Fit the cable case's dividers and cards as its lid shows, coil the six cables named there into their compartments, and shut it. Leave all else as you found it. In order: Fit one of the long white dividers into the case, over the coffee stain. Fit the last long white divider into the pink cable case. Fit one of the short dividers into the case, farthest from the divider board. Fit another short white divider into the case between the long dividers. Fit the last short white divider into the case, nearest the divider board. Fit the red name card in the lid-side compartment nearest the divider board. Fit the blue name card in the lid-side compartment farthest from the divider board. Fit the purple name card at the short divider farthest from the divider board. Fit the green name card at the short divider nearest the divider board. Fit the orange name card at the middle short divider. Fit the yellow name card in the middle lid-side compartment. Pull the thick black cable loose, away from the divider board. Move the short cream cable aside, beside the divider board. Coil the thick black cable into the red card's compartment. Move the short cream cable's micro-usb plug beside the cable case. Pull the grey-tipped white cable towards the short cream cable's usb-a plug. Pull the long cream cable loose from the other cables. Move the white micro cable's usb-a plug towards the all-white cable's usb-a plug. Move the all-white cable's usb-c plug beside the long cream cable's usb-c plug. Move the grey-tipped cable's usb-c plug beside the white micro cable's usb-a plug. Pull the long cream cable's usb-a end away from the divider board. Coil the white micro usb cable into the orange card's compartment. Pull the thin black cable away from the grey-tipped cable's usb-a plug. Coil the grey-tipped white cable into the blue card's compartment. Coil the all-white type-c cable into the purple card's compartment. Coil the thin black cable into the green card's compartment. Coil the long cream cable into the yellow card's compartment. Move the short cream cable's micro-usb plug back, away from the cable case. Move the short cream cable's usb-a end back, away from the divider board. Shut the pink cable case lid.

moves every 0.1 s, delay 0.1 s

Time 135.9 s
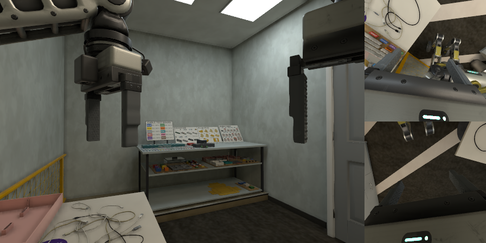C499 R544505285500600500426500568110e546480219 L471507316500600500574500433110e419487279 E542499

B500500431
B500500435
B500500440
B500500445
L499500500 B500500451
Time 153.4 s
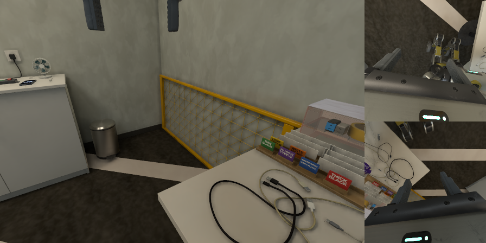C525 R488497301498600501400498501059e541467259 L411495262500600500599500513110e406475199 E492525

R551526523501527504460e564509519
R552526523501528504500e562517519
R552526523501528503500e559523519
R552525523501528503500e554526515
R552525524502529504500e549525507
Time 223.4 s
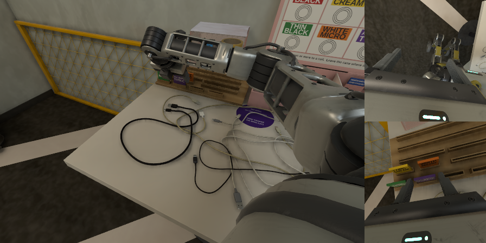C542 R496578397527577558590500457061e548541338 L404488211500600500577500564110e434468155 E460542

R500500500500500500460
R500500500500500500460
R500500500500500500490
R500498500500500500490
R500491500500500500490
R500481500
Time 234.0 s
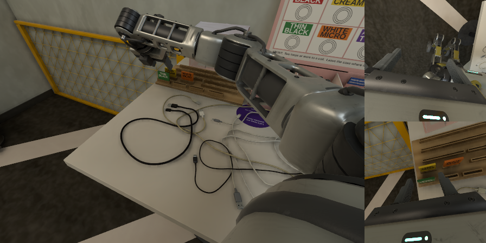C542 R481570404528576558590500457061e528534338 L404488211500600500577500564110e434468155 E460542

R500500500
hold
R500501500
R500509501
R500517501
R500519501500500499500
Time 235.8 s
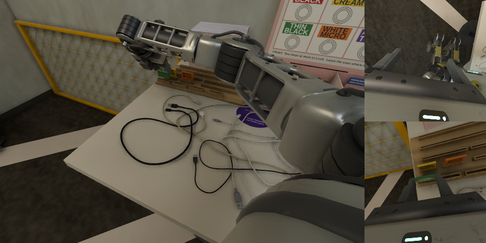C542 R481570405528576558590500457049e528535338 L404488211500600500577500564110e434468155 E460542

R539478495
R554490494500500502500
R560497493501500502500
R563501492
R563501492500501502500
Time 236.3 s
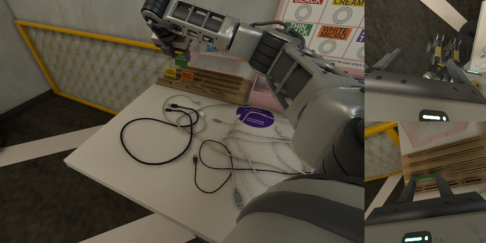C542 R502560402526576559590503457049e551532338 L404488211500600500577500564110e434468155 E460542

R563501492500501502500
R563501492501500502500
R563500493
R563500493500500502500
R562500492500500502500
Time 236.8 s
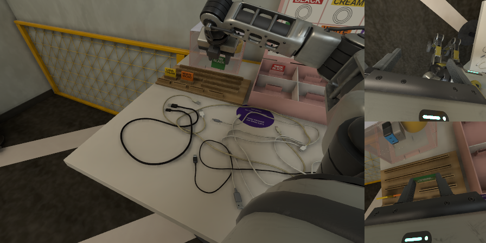C542 R535560398523576560590506457049e582531326 L404488211500600500577500564110e434468156 E460542

R563500492501500502500
R563500492
R563501492501501502500
R562501492e525492460
R558503493501500502500e520496463
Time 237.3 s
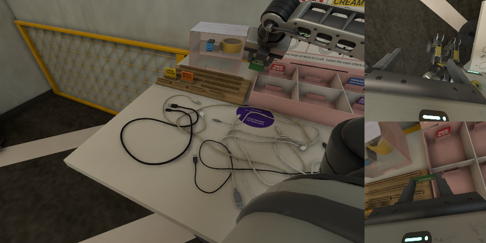C542 R568560394521576561590510457049e603525304 L404488211500600500577500564110e434468156 E460542

R539513495
R519524497
R506528499
R502524500
R500515500
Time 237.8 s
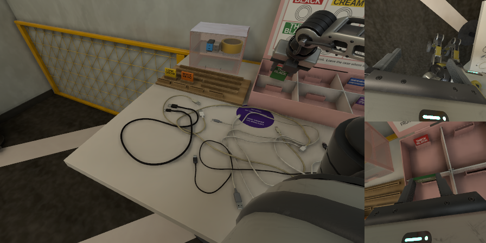C542 R586569391519576562590512457049e609523293 L404488211500600500577500564110e434468155 E460542

hold
hold
hold
R499502500
R498504500
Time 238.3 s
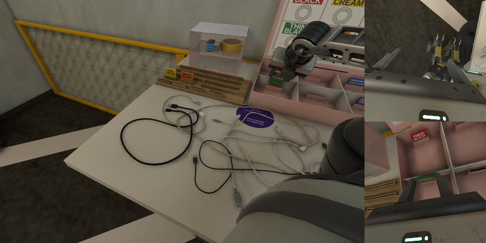C542 R586573391520576562589512457049e608523293 L404488211500600500577500564110e434468155 E460542

R498506500
R500506500
hold
R501504500
R502504502
hold
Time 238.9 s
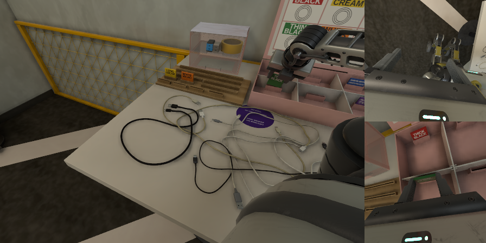C542 R586574391520576562590512457049e608523294 L404488211500600500577500564110e434468156 E460542

R504504502
R505504500
R504505500498501497500
R500502500497501494500 L500500500
R498502500497500493500
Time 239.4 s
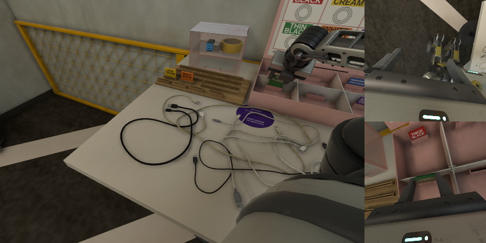C542 R587575392521576561590510457049e608523294 L404488211500600500577500564110e434468155 E460542

R498503500497500493500
R498503500
R499503500
R499502500499500500500
hold
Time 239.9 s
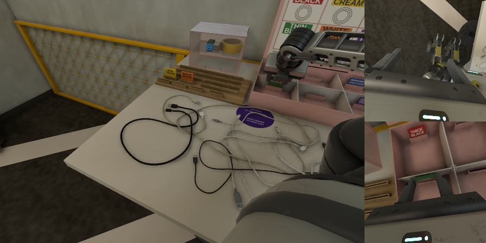C542 R586577392528576558590500456049e606524298 L404488211500600500577500564110e434468155 E460542

R499500500
hold
hold
R500503500
R500506500
R500508499
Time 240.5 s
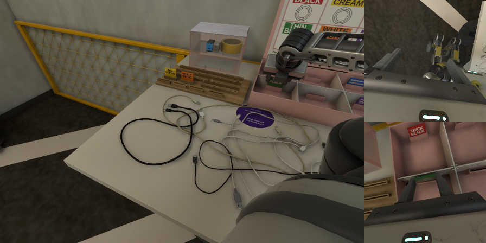C542 R586578392528577557590500456049e606524299 L404488211500600500577500564110e434468155 E460542

R499508499
hold
R499502500500500500510
R499502500499500501509
hold
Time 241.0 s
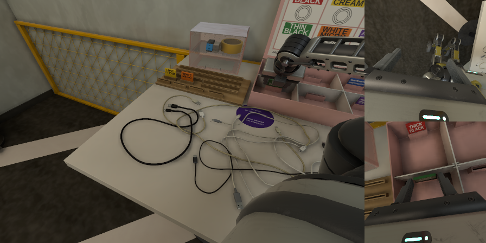C542 R586580392528576558590500456059e606524299 L404488211500600500577500564110e434468155 E460542

R500499500500500500500
R500497500
R500487500
R499474500
R490466501500500500503
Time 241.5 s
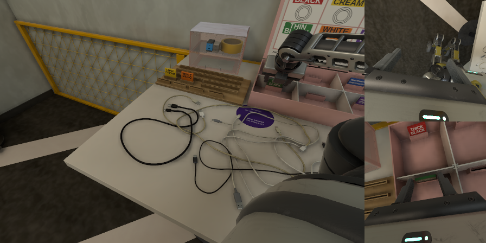C542 R585577392528577558590500456058e606524299 L404488211500600500577500564110e434468155 E460542

R477466503
R458476507
R444488509
R437495510
R436496510
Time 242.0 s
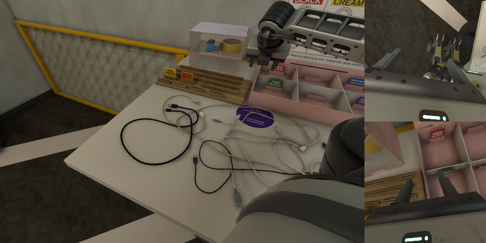C542 R566564395528577557590500456061e601526308 L404488211500600500577500564110e434468155 E460542

R435495510
R435495510
R436495510e453505534
R436496510e450502529
R436494510
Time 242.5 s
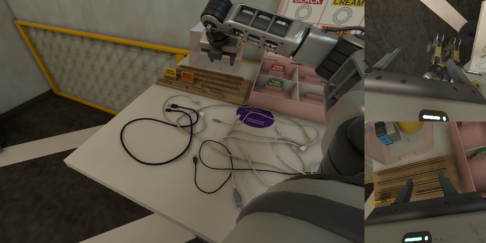C542 R532561400528577557590500456061e578532328 L404488211500600500577500564110e434468155 E460542

R438498509
R447507508
R459517506
R478524503
R493525501
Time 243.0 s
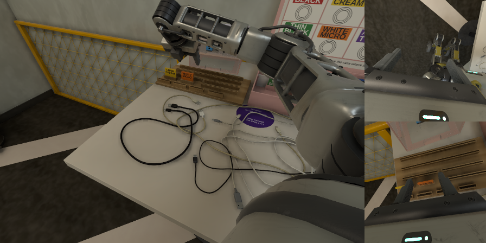C542 R504565404529577557590499456061e552533338 L404488211500600500577500564110e434468155 E460542

R500517500
hold
hold
hold
R501508501500499500500
R501516501
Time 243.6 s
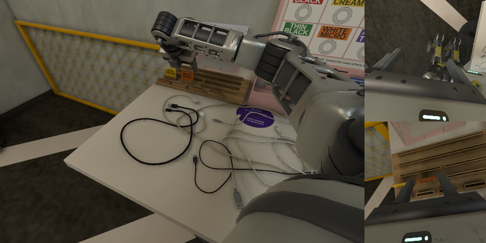C542 R504571404528577558590500456061e551536338 L404488211500600500577500564110e434468155 E460542

R501519500
R500515500500500501500
R500508500
R500503500500500500460
R500500500500500500460
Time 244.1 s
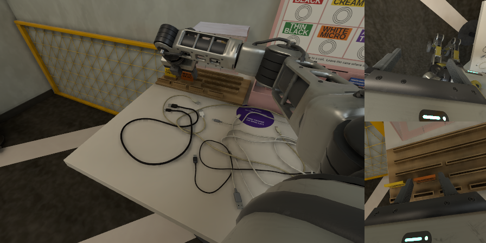C542 R504578404527577558590500457061e552539337 L404488211500600500577500564110e434468155 E460542

R500500500500500500460
R500500500500500500490
R500498500500500500490
R500491500500500500490
R500481500
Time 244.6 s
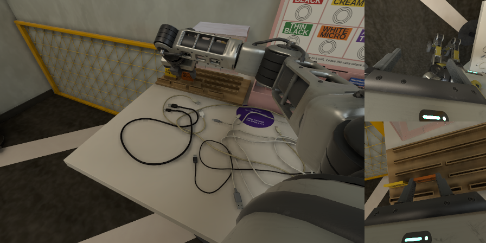C542 R504577404528577558590500457049e552539337 L404488211500600500577500564110e434468155 E460542

R500469499
R503462499
R518467496
R536477492501500501500
R551489488
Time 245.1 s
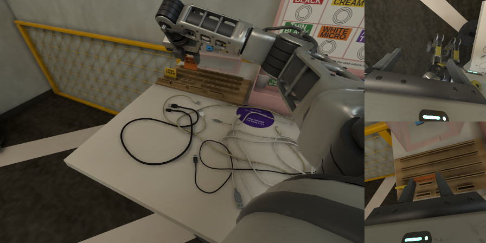C542 R509562403527577558590501457049e554534337 L404488211500600500577500564110e434468155 E460542

R557497486501500502500
R560501486
R561501486500500502500
R560501485
R560500485501500501500
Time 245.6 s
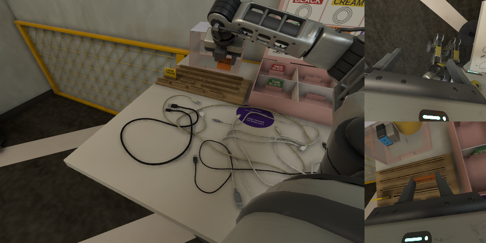C542 R540560396524577560590504457049e583531325 L404488211500600500577500564110e434468155 E460542

R560500486501500502500
R561501486
R561501485500501502500e532491453
R560500485
R560501486501500502500
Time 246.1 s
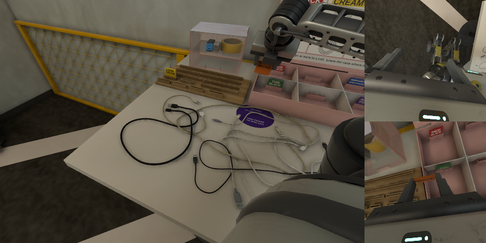C542 R572560388522577560590508457049e604525302 L404488211500600500577500564110e434468155 E460542

R561501486
R561500485501500501500
R560500485501500502500
R559501486e507504466
R555504487500501501500
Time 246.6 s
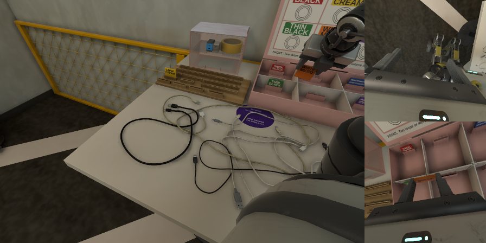C542 R604561380520576562590511458049e613521278 L404488211500600500577500564110e434468155 E460542

R536514492500501501500
R517524496
R504528499
R501524500
R499514500
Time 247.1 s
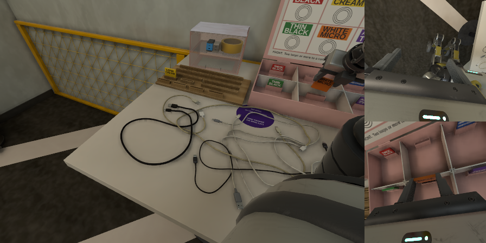C542 R617571377519576562589512457049e614524271 L404488211500600500577500564110e434468155 E460542

hold
hold
hold
R500501499501500500500
R501502499
R501504499
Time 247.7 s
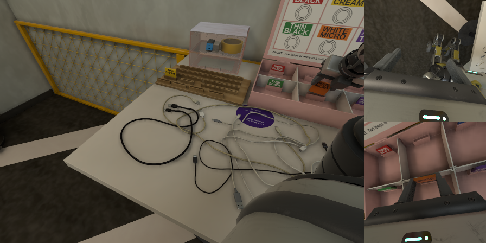C542 R617573377519576562589512457049e614524271 L404488211500600500577500564110e434468155 E460542

R500505500
hold
R500502501
R501500502
R502500502
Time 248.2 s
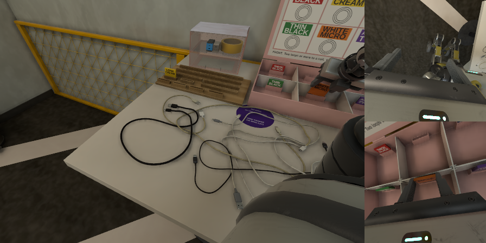C542 R617575377519576562589513457049e614525271 L404488211500600500577500564110e434468155 E460542

R503500501
R504500500500500499500
R503501500499500496500
R501501500498500493500
R499502501498500492500
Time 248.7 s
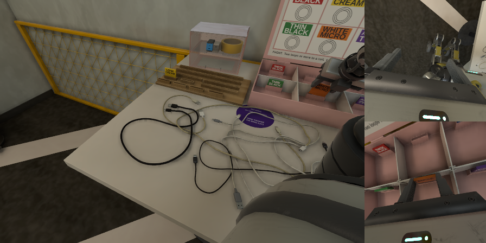C542 R618575377520576561590511457049e614524272 L404488211500600500577500564110e434468155 E460542

R499503501497500493500e499500508
R499504501498500495500
R499504500
hold
hold
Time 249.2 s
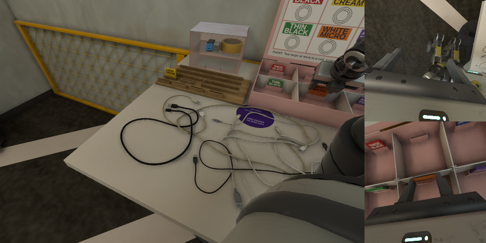C542 R617576377528576559590500457049e614524274 L404488211500600500577500564110e434468155 E460542

hold
R500503500
R500507500
R500508501
R499507501
R499504500
